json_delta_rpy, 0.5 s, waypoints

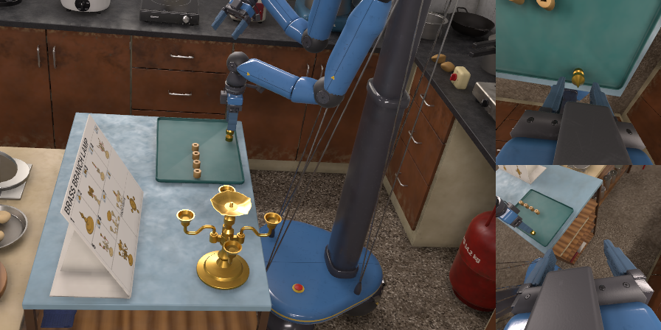R 417 -363 264, 55 50 -67, 67 -74 0, 94. L 401 -11 75, 0 0 -100, -1 -100 0, 50. Base. Camera 640 1757 1126, -15 -81 -56, -99 10 12

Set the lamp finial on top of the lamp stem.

{"right": {"position": {"x": 0.3, "y": 0.2, "z": 0.0}}, "left": {"position": {"x": 0.5, "y": 0.1, "z": -40.7}, "rotation": {"roll": -0.4, "pitch": -0.3, "yaw": 0.0}, "grip": 0.45}, "base": {"forward": 0.2, "left": 0.0, "turn_left": 0.0}}
